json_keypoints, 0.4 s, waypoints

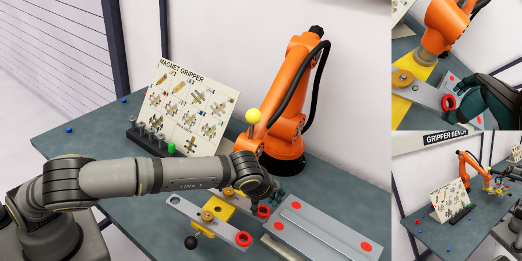R 537 -255 175, -1 0 -100, 100 7 -1, 46, tips 13 10 105, 18 68 106, 3 69 106. Base. Camera 123 -597 782, 42 68 -60, 86 -52 1
{"arm": {"points": [537.5, -254.7, 294.9, 503.9, -257.1, 175.2, 569.4, -252.5, 174.7], "thumb": [12.7, 10.1, 104.5], "index": [17.8, 68.3, 105.5], "middle": [3.4, 68.5, 105.6]}, "base": [0.0, 0.0, 0.000]}

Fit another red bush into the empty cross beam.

{"arm": {"points": [537.2, -254.8, 285.1, 503.6, -257.6, 165.3, 569.2, -252.2, 164.9], "thumb": [12.8, 9.6, 104.5], "index": [17.8, 68.5, 105.5], "middle": [3.4, 68.6, 105.5]}, "base": [0.1, 0.0, 0.000]}
